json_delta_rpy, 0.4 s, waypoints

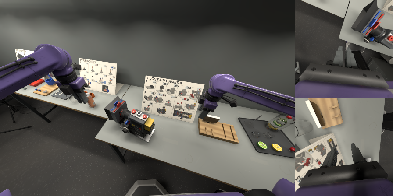R 455 -327 1077, 0 1 -100, -92 40 0, 45. L 479 299 1186, 0 0 -100, -18 -98 0, 12. Base. Camera 131 -4 1537, 70 -3 -71, -4 -100 0

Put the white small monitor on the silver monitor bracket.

{"right": {"position": {"x": 42.8, "y": -133.0, "z": -49.9}, "rotation": {"roll": -0.7, "pitch": 0.2, "yaw": 3.6}}, "left": {"position": {"x": 0.2, "y": 0.3, "z": -0.5}}, "base": {"forward": -0.1, "left": 0.0, "turn_left": 0.0}}
